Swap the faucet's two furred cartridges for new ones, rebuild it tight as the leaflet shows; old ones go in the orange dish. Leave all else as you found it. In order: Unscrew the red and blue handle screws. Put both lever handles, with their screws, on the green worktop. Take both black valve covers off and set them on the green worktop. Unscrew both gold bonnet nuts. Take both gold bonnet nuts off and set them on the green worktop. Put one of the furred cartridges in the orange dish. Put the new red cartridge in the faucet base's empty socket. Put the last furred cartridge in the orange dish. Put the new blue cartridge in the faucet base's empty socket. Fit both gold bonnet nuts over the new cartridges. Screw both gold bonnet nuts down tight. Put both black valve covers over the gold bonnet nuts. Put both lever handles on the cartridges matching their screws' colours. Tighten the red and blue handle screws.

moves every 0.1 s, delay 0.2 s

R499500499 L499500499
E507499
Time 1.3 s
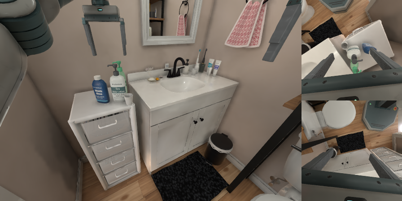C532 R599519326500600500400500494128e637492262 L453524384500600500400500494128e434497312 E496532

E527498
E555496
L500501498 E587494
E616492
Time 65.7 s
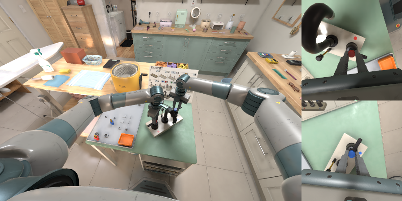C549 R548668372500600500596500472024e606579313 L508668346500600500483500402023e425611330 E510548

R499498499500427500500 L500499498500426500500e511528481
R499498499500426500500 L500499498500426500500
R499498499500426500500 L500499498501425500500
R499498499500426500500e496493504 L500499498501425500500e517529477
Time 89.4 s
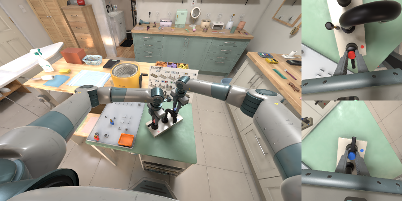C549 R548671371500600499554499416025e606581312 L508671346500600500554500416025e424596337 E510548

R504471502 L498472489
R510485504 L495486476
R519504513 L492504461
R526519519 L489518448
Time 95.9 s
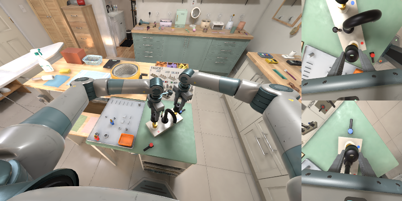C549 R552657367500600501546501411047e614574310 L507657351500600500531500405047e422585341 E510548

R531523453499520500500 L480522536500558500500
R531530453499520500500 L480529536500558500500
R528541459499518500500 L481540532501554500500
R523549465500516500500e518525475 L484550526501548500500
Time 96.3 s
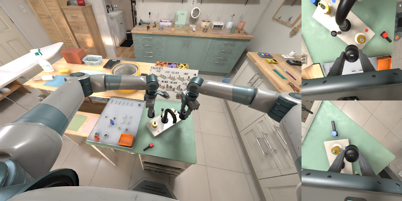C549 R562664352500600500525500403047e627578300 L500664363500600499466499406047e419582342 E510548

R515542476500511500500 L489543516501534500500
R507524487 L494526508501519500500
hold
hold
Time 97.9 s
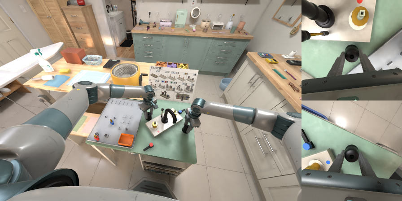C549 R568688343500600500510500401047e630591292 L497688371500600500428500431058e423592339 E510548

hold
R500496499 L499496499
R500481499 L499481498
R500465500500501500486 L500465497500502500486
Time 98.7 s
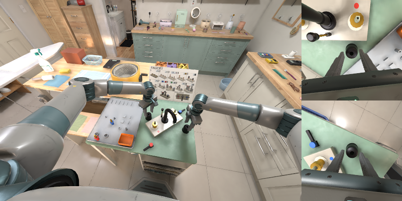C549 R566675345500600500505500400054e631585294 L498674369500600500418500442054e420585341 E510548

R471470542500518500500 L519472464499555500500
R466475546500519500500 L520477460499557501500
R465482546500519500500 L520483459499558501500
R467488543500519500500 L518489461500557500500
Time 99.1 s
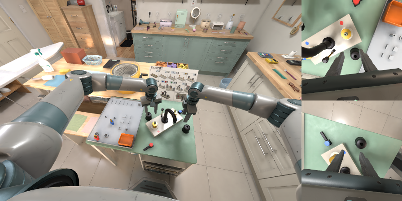C549 R558666357500600500488500401054e622581303 L503666359500600500400500493054e421578344 E510548

R475497533500516499500 L514497469500550500500
R482503524501513500500 L510504477500540500500
R490507514501508500500 L506507486499525500500
R496508507 L502508493
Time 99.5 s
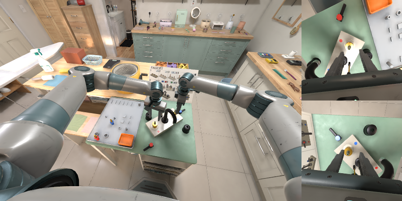C549 R549664370500600499467499406054e609581311 L509664347500600501416499554054e426576345 E510548

hold
R500503500
hold
hold
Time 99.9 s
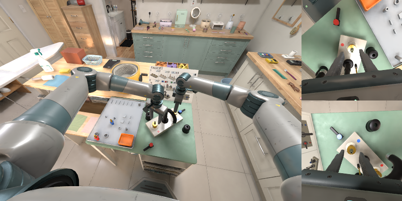C549 R548666372500600500465500406054e607583312 L509666346500600500420500559054e427577345 E510548

hold
R500510499 L499511499500501500500
R500521499 L497523498500502500500
R500530499 L497532498500503500500
R500530499500501500500 L497531499501503500500
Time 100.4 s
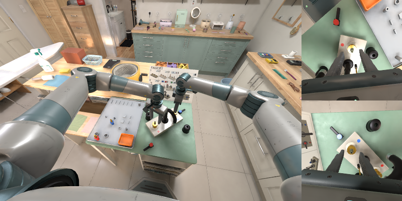C549 R548669372500600500465500406054e606585312 L509669347500600500420500560054e427579344 E510548

R500523499 L498524500
R500514499 L499514500
L500507499
R500502498501500500460 L500502498500500500460
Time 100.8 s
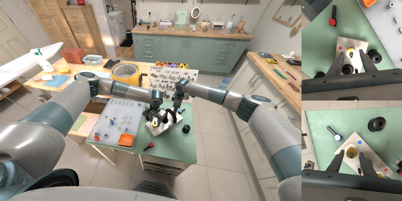C549 R548677372500600499465499406054e604589311 L508678347500600500422500562054e427584343 E510548

R500500499501500500460 L500500499500500500460
R500499499500500500460 L500499499500500500460
R500499498500500499490 L499499500500500500490
R500499498500500499490 L499499500500496500490
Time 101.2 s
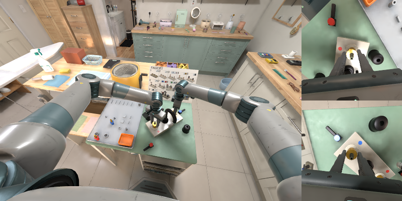C549 R548679372499600500465500407039e604590311 L508679346500600500422500562039e427584343 E510548

R500499499500499500490 L499499500500476500490e501503499
R499499499500495500500 L499498500500453500500
R499499499500476500500 L499498500500435500500
R499499499500454500500 L499498500500428500500
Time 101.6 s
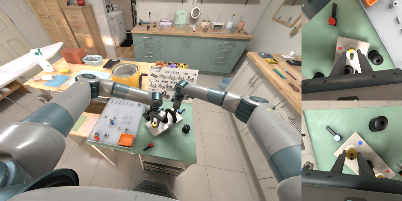C549 R548679372500600500465500406039e604590311 L508679346500600500414500551039e427585342 E510548

R499499499500437500500e497490505 L499498500500426500500
R499499499500429500500 L499499500500426500500
R499499499500427500500 L499498500500426500500
R499499499500426500500 L499498500500426500500
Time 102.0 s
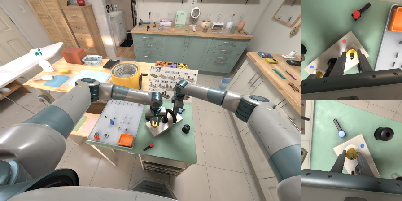C549 R548679372500600500516500401039e604587312 L508679346500600500404500472039e425591340 E510548

R499499499500426500500 L499498500500427500500
R500499499500426500500 L499498500500427500500
R500499499500426500500 L499498500500426500500
R500499499500427500500 L499498500500426500500
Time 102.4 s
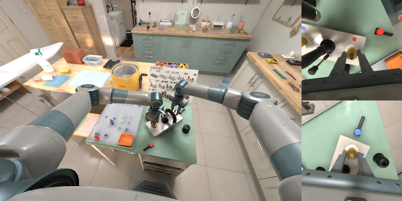C549 R548679372500600500585500447039e603584313 L508679346500600500458500409039e424599337 E510548

R500499499500427500500 L499498500500426500500
R500500498500426500500 L499498500500426500500
R499500498500426500500 L499498500500426500500
R499500498500426500500e496493504 L499498500500426500500
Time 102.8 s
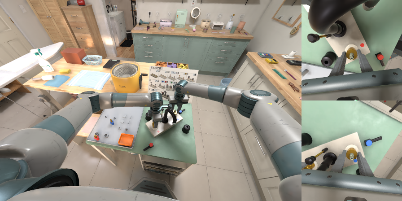C549 R548679372500600500592500539039e603582314 L508679347500600500550500414039e424606333 E510548

R499500498500426500500 L499498500500426500500
R500500498500426500500 L499498500500426500500
R500500498500426500500 L499498500500426500500
R500500498500426500500 L499498499500427500500
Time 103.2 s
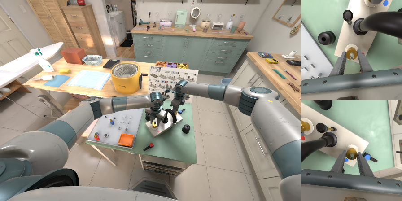C549 R548678372500600500541500591039e603579315 L508679347500600500596500471039e425615328 E510548

R500500498500426500500 L499498499500427500500
R500500499500426500500 L500498499500426500500
R500500499500427500500 L500498499500428500500
R500499499500427500500 L500498499500447500500e509515487
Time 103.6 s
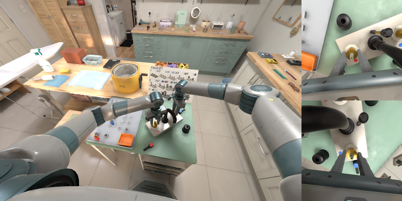C549 R548678372500600500457500590039e603578315 L508679347500600500585500553039e428623321 E510548

R500499499500428500500 L500498499500469500500
R500499499500445500500 Le501498502
R500499499500468500500
hold
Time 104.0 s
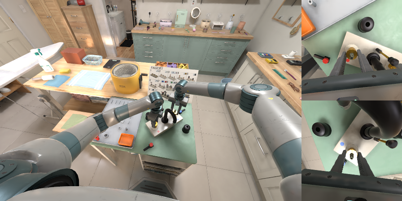C549 R548679372500600500404500529039e602577315 L508679347500600500542500591039e430628318 E510548

hold
hold
hold
R500500499500524500515 L500498499500501500515e500496504
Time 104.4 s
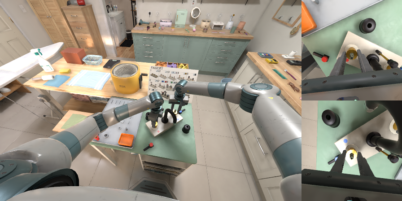C549 R548678372500600500401500511039e602577315 L508679347500600500541500591039e429627318 E510548

R500500499501548500500 L500498500500504500500e498490508
R499499499500566500500 L500499499500523500500e493479517
R499498498500571500500 L499500499500546500500
R499499498500573500500e498503500 L499500499500563500500
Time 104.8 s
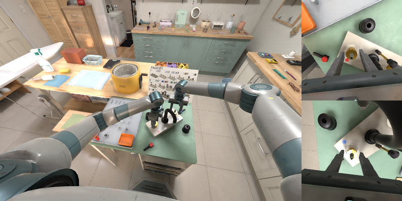C549 R548679372500600500409500542054e603577315 L508679347500600500543500590054e428624321 E510548

R500499498500574500500 L499499499500571500500
R500499499500574500500 L500499499500573500500
R500499499500574500500 L500499499500573500500
R500499499500574500500 L500499499500573500500
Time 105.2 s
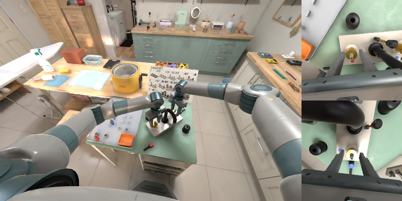C549 R548679372500600500471500596054e603578315 L508679347500600500591500541054e426615328 E510548

R500499499501574500500 L500498499499573500500
R500499500501573500500 L499498499499574500500
R500499499500573500500 L499498499499574500500
R500499499500573500500 L500499499500574500500
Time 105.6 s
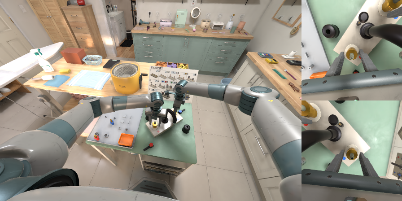C549 R548679372500600500553500585054e603580314 L508679347500600500591500458054e425606333 E510548

R500499499500574500500e498506499 L500499499500573499500
R500499499500574500500 L500499499499573500500
R500499499500574500500 L499499499499573500500
R500499498500574500500 L500498499500574500500
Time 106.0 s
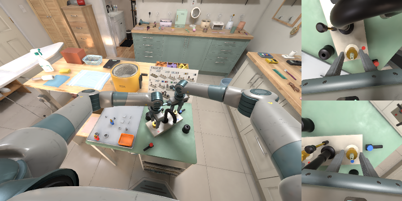C549 R548679372500600500600500505054e603582313 L508679347500600500517500401054e425599337 E510548

R500499499500574499500 L500499499500574500500
R500499498500573499500 L500499499500574500500
R500498499500573500500 L500499499500574500500
R500499499500574500500 L500498499499573500500
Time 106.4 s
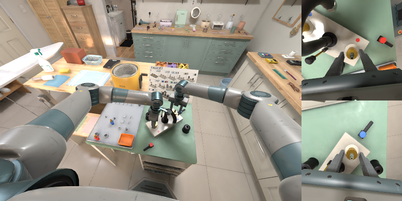C549 R548679372500600500576500435054e604585312 L508679347500600500445500416054e426592340 E510548

R500499499500574500500e498507498 L500498499499573500500
R500499499500571500500 L500499499500573500500
R500498499500553499500 L500499499500574500500
R500499499500531499500 L500499499500572500500
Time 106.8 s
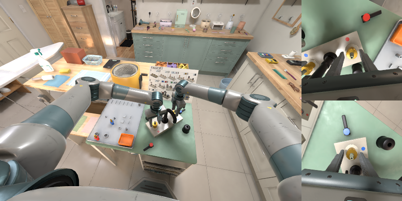C549 R548679372499600500501500400054e604588311 L508679347500600500401500486054e427585342 E510548

L500498499500555500500
R500499499500504500460 L499499499500530500460
R500499499500500500460 L499499499500493500460
R500499499501498500490 L500499499500461500460
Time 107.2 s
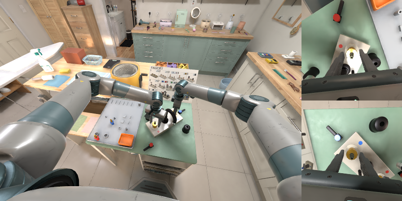C549 R548679372500600500465500406052e603589311 L508679347500600500418500557054e429581344 E510548

R500499499500481500490 L499499499500439500490
R500499499500458500490 L499499499500429500490e497515495
R500499498500439500500 L500499499500427500490
R500499499500430500500 L500499499500426500500
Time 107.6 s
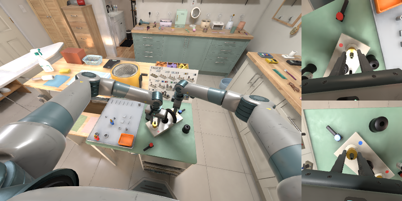C549 R548679372500600500475500403039e604588311 L508679347500600500402500519039e427585343 E510548

R500499499500427500500 L500499499500426500500
R500499499500427500500 L500499499500426500500
R500499499500426500500 L501499499500426500500
R500499499500426500500 L501499499500426500500
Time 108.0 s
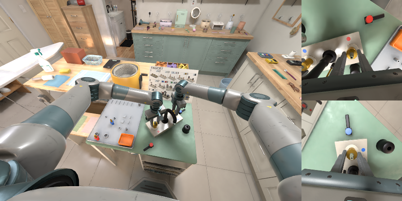C549 R548679372500600500552500414039e604585312 L508679347500600500421500438039e426591340 E510548

R500499498500426500500 L501499500500426500500
R500499499500426500500 L501499500500427500500
R500499499500426500500 L501499500500427500500
R500499499500426500500e496493504 L501499500500426499500
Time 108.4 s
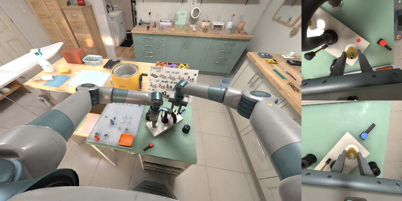C549 R549679372500600500600500493039e604583313 L508679347500600500506500400039e425598337 E510548

R500499498500427500500 L501499500500426499500
R499499498500427500500 L501499500501426499500
R499499498500426500500 L501499501501426500500
R500499498500426500500 L501499501501426500500
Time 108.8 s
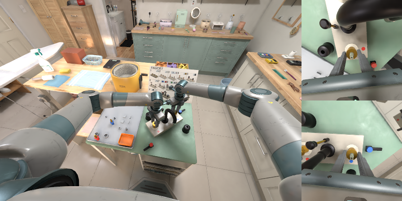C549 R548679372500600500578500563039e603581314 L508679347500600500572500431039e425606333 E510548

R500499499500426500500 L501499501501426500500
R500499499500426500500 L500499501501426500500
R500499498500426499500 L500499501501426500500
R500499499500426499500 L500499501501426500500
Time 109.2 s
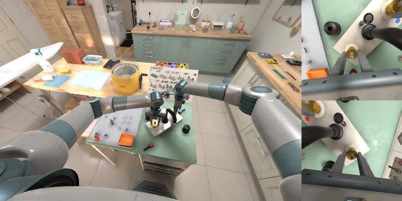C549 R548678372500600500503500600039e603579315 L508679346500600499600500509039e425614328 E510548

R500499499500426499500 L500499501501427500500e508523483
R500499499500426500500 L499499500501443500500
R500499499500427500500 L499499500501465500500
R500499499500441500500 L499499500500484500500
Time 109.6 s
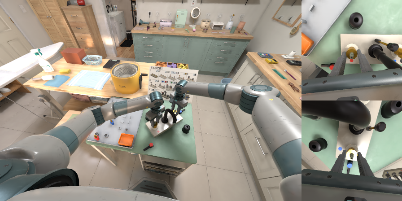C549 R548678372500600500427500568039e603578315 L508679347500600500559500581039e427622322 E510548

R500499499500464500500
hold
hold
hold
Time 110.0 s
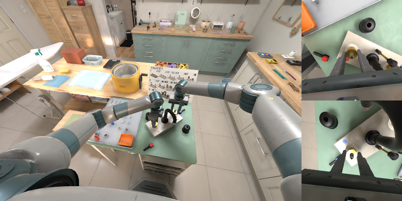C549 R548679372500600500401500512039e603577315 L508679347501600500540500592039e428623321 E510548

hold
R500499499500524500515e497500502 L499499500501502501515
R500499499500548500500 L499499500501505501500
R499499499500566500500 L499500499500524501500
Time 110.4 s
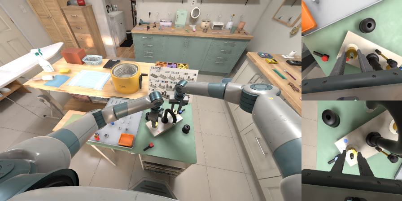C549 R548678372500600500401500516050e603577316 L508679347500600500540500591044e428623321 E510548

R499499499500571500500 L500500498500546500500
R500499499500573500500 L500499499500563500500
R500499499500574500500 L500499499500571500500
R500499498500574500500 L500498500500573500500
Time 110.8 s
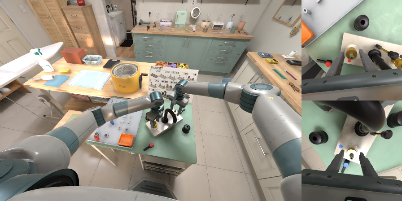C549 R548678372500600500442500581054e603577315 L508678347500600500574500567054e427619325 E510548

R500499498500574500500 L499498500500574500500
R500499499500573500500 L499498500499573500500
R500499499500573500500e497505500 L500499499499573500500
R500499499501573500500 L500499499499573500500
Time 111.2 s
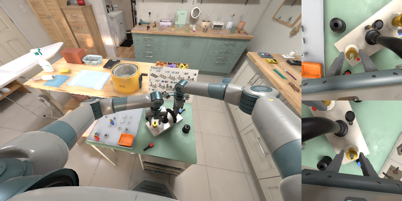C549 R548678372500600500524500597054e603579314 L508678347500600501599500488054e425610331 E510548

R500499499501574500500 L500499499500574500500
R500499498500574500500 L500499498500574500500
R500499498500574500500 L500499499499574500500
R500499499500574500500 L500499499499573500500
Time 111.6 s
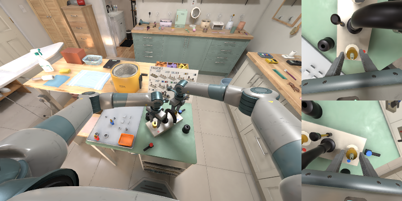C549 R548678372500600500593500536054e604581314 L508679347500600501547501412054e425602335 E510548

R500499499500574500500 L499499499499573500500
R500499499500574500500 L499499499500573500500
R500499499500573500500e497506500 L499498499500574500500
R500499499500573500500 L500498499500574500500
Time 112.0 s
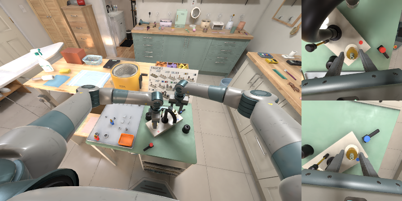C549 R548679372500600500588500453054e604584313 L508679347500600500465500406054e425595339 E510548

R500498499500573499500 L500499499499574500500
R500498499500574500500 L500499499499574500500
R500499499500574500500 L500499499499573500500
R500499499500571500500 L500499498500573500500
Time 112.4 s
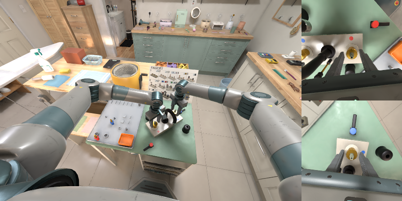C549 R548678372500600500533500406054e604586312 L508678347500600500410500456054e426588341 E510548

R500499498500553500500e497515496 L500499499500573500500
R500498499500531499500 L500499499500572500500
Re496511497 L500498499500555500500
R500499499500504500460 L500498499500530500460
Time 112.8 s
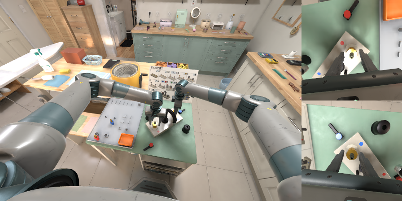C549 R548678372500600500468500405054e604590311 L508678347500600500408500538054e428582344 E510548

R500499499500500500460 L499499499500493500460
R500499499500498500460 L499499499500461500490
R500499499500481500490 L499499499500439500490
R500499499500458500490 L499499499500430500490e497515495
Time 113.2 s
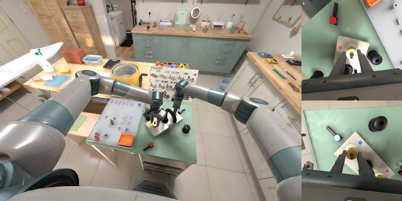C549 R548678372500600500465500406039e604591310 L508678347500600500411500547039e428582344 E510548

R500499499500439500490 L500499499500427500500
R500499499500430500500 L500500499500426500500
R500500499500428500500 L500500499500426500500
R500500499500427500500 L500499499500426500500
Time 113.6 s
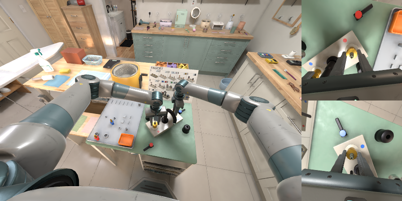C549 R548678372500600500522500402039e604589311 L508678347500600500406500467039e427587342 E510548

R500500499500426500500 L500499499500426500500
R500500499500426500500 L501499499500426500500
R500500499500426500500 L501499499500426500500
R500500499500426500500 L501499499500426500500
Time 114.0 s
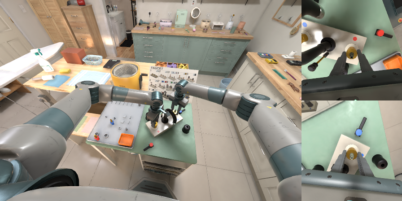C549 R548678372500600500588500452039e604586312 L508678347500600500464500407039e425594339 E510548

R500500499500426500500 L501499500500426499500
R500500499500426500500 L501499500500427499500
R500500499500426500500 L501499500501427499500
R500500499500426500500e497492504 L501499500501426500500
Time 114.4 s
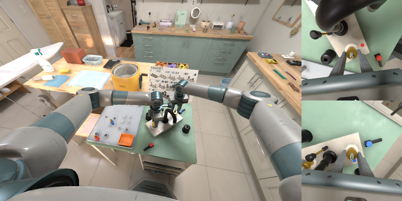C549 R548678372500600500594500535039e604584313 L508678347500600500547500412039e425601336 E510548

R500500499500426500500 L501499500501426500500e502522488
R500500498500426500500 L500499500500426500500
R500500498500426500500 L500499501501426500500
R500500498500427500500 L500499501501426500500
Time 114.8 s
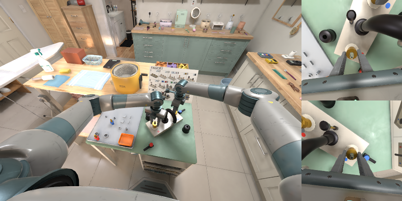C549 R548678372500600500535500594039e603581314 L508678347500600500597500477039e425609332 E510548

R500500498500427500500 L500499501501426500500
R500500499500426500500 L499499501501426500500
R500500499500426499500 L499500501501427500500
R500500499500426499500 L499500501500443500500
